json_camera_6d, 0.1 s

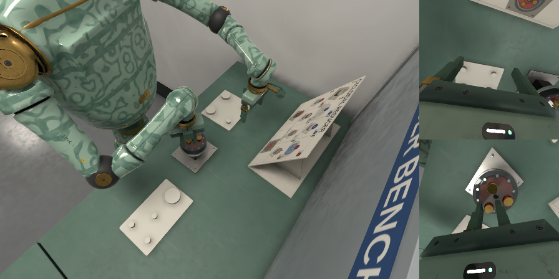R -75 6 814, 1 54 84, 97 -20 12, 28. L 166 -115 894, 1 54 84, -64 65 -41, 108. Base. Camera 806, -1 -54 -84
{"right": {"position": [-0.075, 0.006, 0.814], "rotation": [-0.235, -0.818, 0.524, 0.972, -0.202, 0.120], "gripper": 0.028}, "left": {"position": [0.166, -0.115, 0.894], "rotation": [0.769, 0.535, -0.349, -0.639, 0.652, -0.409], "gripper": 0.108}, "base": [0.000, 0.000, 0.000]}

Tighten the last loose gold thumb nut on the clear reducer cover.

{"right": {"position": [-0.076, 0.007, 0.814], "rotation": [-0.689, -0.608, 0.394, 0.724, -0.585, 0.365], "gripper": 0.028}, "left": {"position": [0.166, -0.115, 0.894], "rotation": [0.770, 0.536, -0.347, -0.638, 0.652, -0.410], "gripper": 0.108}, "base": [0.000, 0.000, 0.000]}
